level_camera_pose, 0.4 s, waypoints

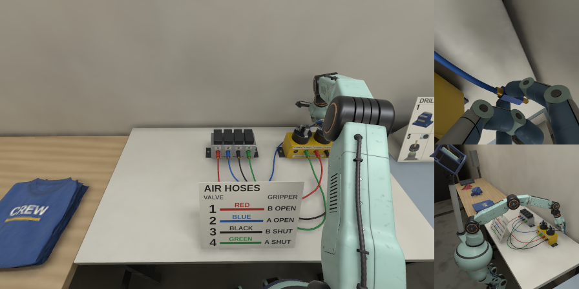R 483 585 676, 33 92 20, 79 -38 48, 19, tips 0 28 100, 11 1 141, -13 3 142. Base. Camera 670, 0 74 67, 100 0 0
R621646419533592520579462548019t500500500i500500500m500500500 B500500500

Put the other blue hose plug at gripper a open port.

R594620416538585536562448559004i482499490m518498490
